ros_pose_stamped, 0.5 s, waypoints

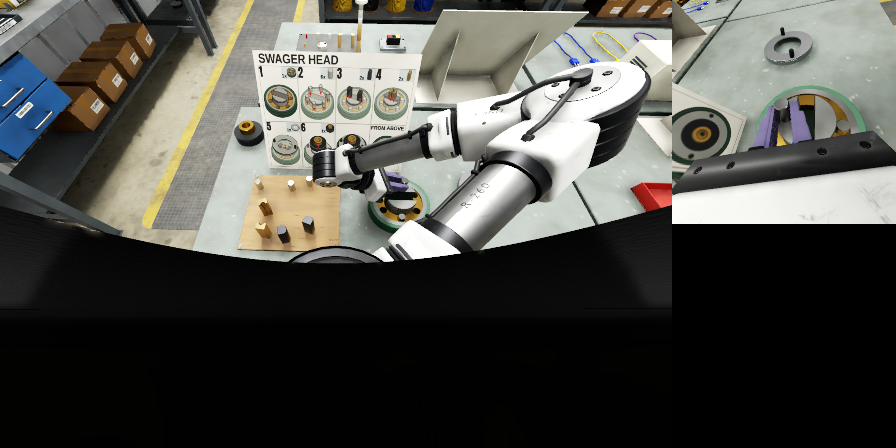R 598 -173 76, 20 -85 -49, -97 -22 0, 18. Base. Head 0 63. Camera 233 0 557, 45 0 -89, 0 -100 0
pose: {position: {x: 0.5978, y: -0.1731, z: 0.0757}, orientation: {x: 0.674, y: -0.539, z: 0.397, w: 0.314}}
gripper: {position: 0.0177}
base: {forward: 0.0000, left: 0.0000, turn_left: 0.000}
head: {pan: -0.001, tilt: 1.099}

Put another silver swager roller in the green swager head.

pose: {position: {x: 0.5969, y: -0.1730, z: 0.0738}, orientation: {x: 0.675, y: -0.540, z: 0.393, w: 0.313}}
gripper: {position: 0.0367}
base: {forward: -0.0006, left: 0.0000, turn_left: 0.000}
